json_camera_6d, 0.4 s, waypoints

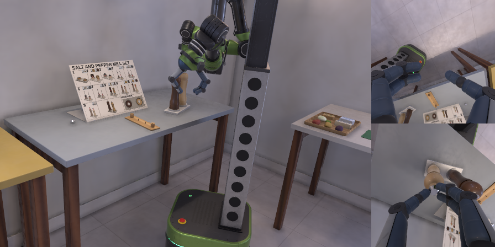R -7 -337 1921, -10 93 35, -7 34 -94, 12, tips 0 -15 146, 12 14 147, -12 14 146. L 9 -104 1130, -9 93 35, -94 3 -33, 42, tips 0 30 129, 12 -29 131, -12 -29 131. Base. Camera 605, 9 -93 -35
{"right": {"position": [-0.007, -0.337, 1.921], "rotation": [0.993, 0.114, -0.034, -0.071, 0.341, -0.937], "gripper": 0.012, "thumb": [0.000, -0.015, 0.146], "index": [0.012, 0.014, 0.147], "middle": [-0.012, 0.014, 0.146]}, "left": {"position": [0.009, -0.104, 1.130], "rotation": [0.321, 0.359, -0.876, -0.943, 0.034, -0.331], "gripper": 0.042, "thumb": [0.000, 0.030, 0.129], "index": [0.012, -0.029, 0.131], "middle": [-0.012, -0.029, 0.131]}, "base": [0.000, 0.000, 0.000]}

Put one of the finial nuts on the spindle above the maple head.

{"right": {"position": [-0.007, -0.341, 1.919], "rotation": [0.868, -0.107, 0.485, 0.490, 0.345, -0.801], "gripper": 0.012, "thumb": [0.000, -0.015, 0.145], "index": [0.012, 0.014, 0.147], "middle": [-0.012, 0.014, 0.147]}, "left": {"position": [0.009, -0.104, 1.130], "rotation": [0.321, 0.359, -0.877, -0.943, 0.034, -0.331], "gripper": 0.042, "thumb": [0.000, 0.030, 0.129], "index": [0.012, -0.029, 0.131], "middle": [-0.012, -0.028, 0.131]}, "base": [0.000, 0.000, 0.000]}
